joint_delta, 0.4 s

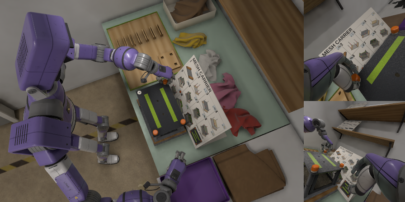R joints 43 52 -25 76 120 -58 -62, 516 -260 235, 14 53 -84, 60 63 50, 34, tips 15 23 124, 24 71 125, 6 71 125, -10 40 66. L joints 40 25 -26 109 18 -84 28, 507 153 189, 0 0 -100, -100 7 0, 18, tips 15 -30 124, 24 -62 126, 6 -64 125, -10 -42 56. Torso joints 504. Base. Camera 454 -413 1414, -2 35 -94, 100 -8 -5

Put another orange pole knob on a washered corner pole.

R500500500500500500500501t500499500i500500500m500500500r500500500 L501500500501500498500502t500502500i500498500m500498500r500501500 B500500500
